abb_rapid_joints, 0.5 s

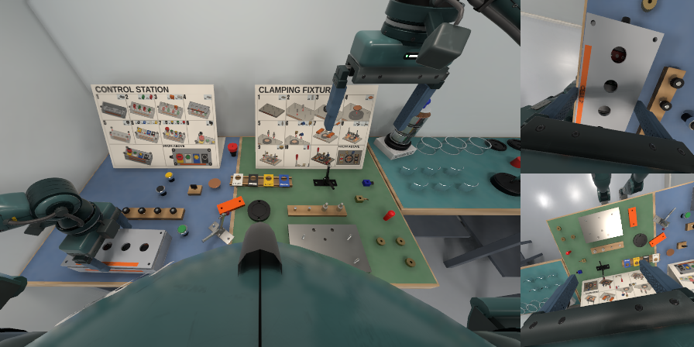R joints 96 44 -64 113 -73 115 -106, 377 -176 1241, 0 0 -100, 0 100 0, 110. L joints 46 87 -77 126 -110 70 131, 282 376 929, -5 3 -100, 100 -2 -5, 100. Torso joints 506. Base. Head 0 50. Camera 106 0 1430, 64 0 -77, 0 -100 0
T_ROB_R: MoveAbsJ [96.1,43.5,-64.4,112.7,-73.1,115.4,-106.0], vmax, fine, tool0;
T_ROB_R: g_MoveTo 110.0;
T_ROB_L: MoveAbsJ [46.2,87.5,-76.8,125.5,-110.0,70.0,130.6], vmax, fine, tool0;
T_ROB_L: g_MoveTo 99.5;
Set_torso [506.2];
Set_base [0.0,0.0,0.0];
Set_head [0.0,50.1];

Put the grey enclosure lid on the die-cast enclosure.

T_ROB_R: MoveAbsJ [96.0,43.6,-64.4,112.6,-73.2,115.3,-106.2], vmax, fine, tool0;
T_ROB_L: MoveAbsJ [46.0,86.8,-76.7,125.4,-110.5,69.3,131.1], vmax, fine, tool0;
T_ROB_L: g_MoveTo 89.6;
Set_head [-0.1,50.0];
